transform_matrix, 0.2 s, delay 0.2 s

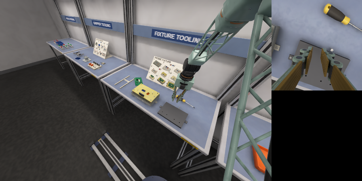R 712 156 966, 0 1 -100, -3 -100 -1, 27. Camera 55 246 1590, 66 32 -68, 43 -90 0
matrix: 1.000 -0.026 -0.001 0.712 -0.026 -1.000 0.006 0.156 -0.001 -0.006 -1.000 0.966; gripper: 0.027

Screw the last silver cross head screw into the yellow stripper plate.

matrix: 0.863 0.505 0.001 0.715 0.505 -0.863 -0.004 0.113 -0.001 0.004 -1.000 0.963
